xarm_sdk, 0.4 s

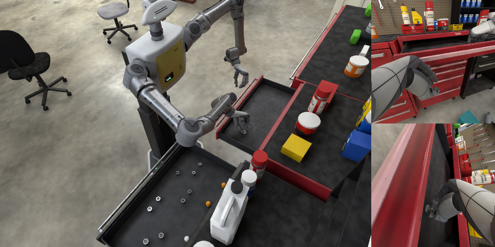R 571 57 124, 50 -27 -82, 47 88 0, 0, tips 17 39 134, 17 62 135, 7 48 69, -11 45 62. L 349 401 99, 15 -55 -82, -98 0 -17, 14, tips 16 -36 134, 25 -65 135, 6 -65 135, -11 -66 131. Camera 882 -773 1250, -43 47 -77, 80 60 -8
right.set_servo_cartesian([571.2, 57.0, 123.6, -179.8, 34.8, 152.0])
right.set_gripper_position(2)
right.move_thumb(16.6, 38.8, 134.5)
right.move_index(17.4, 62.3, 135.4)
right.move_middle(7.0, 48.3, 69.3)
right.move_ring(-10.5, 45.4, 62.1)
left.set_servo_cartesian([348.6, 400.6, 99.4, -168.1, -32.7, -96.5])
left.set_gripper_position(112)
left.move_thumb(16.0, -35.5, 134.4)
left.move_index(24.5, -65.3, 135.0)
left.move_middle(6.4, -65.5, 135.0)
left.move_ring(-11.2, -65.7, 131.3)

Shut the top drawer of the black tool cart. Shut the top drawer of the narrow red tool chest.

right.set_servo_cartesian([571.2, 57.2, 123.3, -179.8, 34.8, 152.0])
right.set_gripper_position(57)
right.move_thumb(15.5, 34.9, 134.5)
right.move_index(16.4, 66.4, 135.4)
right.move_middle(7.0, 48.8, 72.3)
right.move_ring(-10.5, 44.4, 65.6)
left.set_servo_cartesian([348.6, 400.7, 99.4, -168.1, -32.7, -96.5])
left.set_gripper_position(114)
left.move_thumb(16.4, -35.3, 134.5)
left.move_index(24.5, -65.4, 135.1)
left.move_middle(6.4, -65.6, 135.1)
left.move_ring(-11.3, -66.6, 131.4)
